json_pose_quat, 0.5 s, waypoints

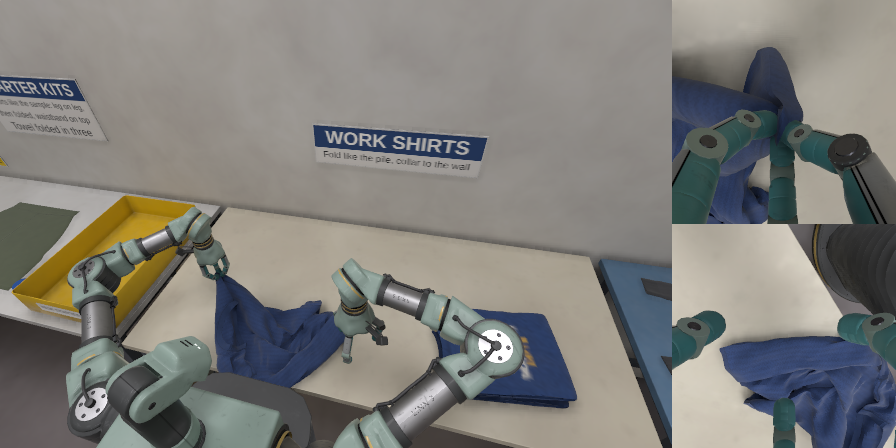R 363 -206 244, 0 0 -100, -42 91 0, 84, tips 0 -52 147, 42 24 146, -42 25 147. L 537 300 177, 8 1 -100, 70 71 6, 0, tips 0 4 147, 12 -6 149, -6 -5 149. Base. Camera -83 -312 1045, 72 22 -66, 26 -97 -4
{"right": {"position": [0.363, -0.206, 0.244], "rotation": [0.000, 0.216, -0.976, 0.001], "gripper": 0.084, "thumb": [0.000, -0.052, 0.147], "index": [0.042, 0.024, 0.146], "middle": [-0.042, 0.025, 0.147]}, "left": {"position": [0.537, 0.300, 0.177], "rotation": [0.033, 0.381, 0.924, 0.020], "gripper": 0.000, "thumb": [0.000, 0.004, 0.147], "index": [0.012, -0.006, 0.149], "middle": [-0.006, -0.005, 0.149]}, "base": [0.000, 0.000, 0.000]}

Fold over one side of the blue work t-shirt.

{"right": {"position": [0.362, -0.119, 0.220], "rotation": [-0.001, 0.275, -0.961, -0.001], "gripper": 0.055, "thumb": [0.000, -0.035, 0.147], "index": [0.030, 0.017, 0.146], "middle": [-0.030, 0.017, 0.147]}, "left": {"position": [0.592, 0.322, 0.175], "rotation": [0.086, 0.379, 0.920, 0.056], "gripper": 0.011, "thumb": [0.000, -0.012, 0.138], "index": [-0.011, 0.006, 0.135], "middle": [0.014, 0.008, 0.134]}}
